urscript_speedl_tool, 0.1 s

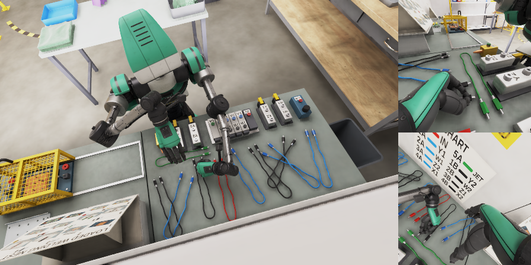R -154 701 298, 0 100 0, 41 0 -91, 96, tips 15 -12 123, 21 106 124, 4 106 125, -13 107 122, -28 104 102. L -75 975 324, -15 82 55, 97 0 26, 0, tips 15 -40 122, 17 -53 125, 7 -45 65, -10 -42 58, -22 -42 52. Base. Camera 992, -8 89 45, 100 9 0

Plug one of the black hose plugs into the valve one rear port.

speedl(in_tool([0.000, 0.000, 0.000, 0.00, 0.00, 0.00]), a=5) # right
rq_move(0) # right
set_thumb([0.000, 0.000, 0.000]) # right
set_index([0.000, 0.000, 0.000]) # right
set_middle([0.000, 0.000, 0.000]) # right
set_ring([0.000, 0.000, 0.000]) # right
set_little([0.000, 0.000, 0.000]) # right
speedl(in_tool([-0.008, 0.015, -0.005, 0.00, 0.00, 0.00]), a=5) # left
rq_move(255) # left
set_thumb([0.000, 0.000, 0.000]) # left
set_index([0.000, 0.000, 0.000]) # left
set_middle([0.000, 0.000, 0.000]) # left
set_ring([0.000, 0.000, 0.000]) # left
set_little([0.000, 0.000, 0.000]) # left
set_base([0.000, 0.000, 0.00])
